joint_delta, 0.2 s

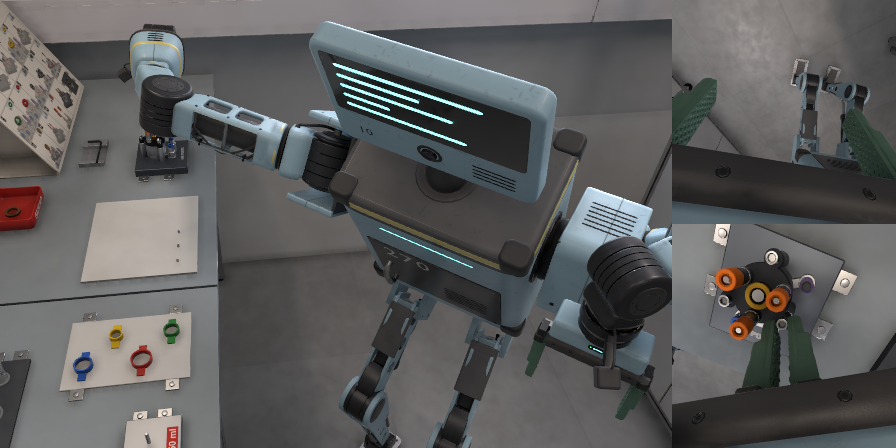R joints 148 65 71 73 83 97 57, -4 -782 88, 20 3 -98, -27 -96 -8, 9. L joints 31 128 30 129 -43 85 -133, 319 292 244, 0 0 -100, 0 -100 0, 110. Torso joints 367. Base. Camera 909 260 951, -65 -38 -66, -53 85 3

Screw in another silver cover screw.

R499501502497495499454515 B500500500
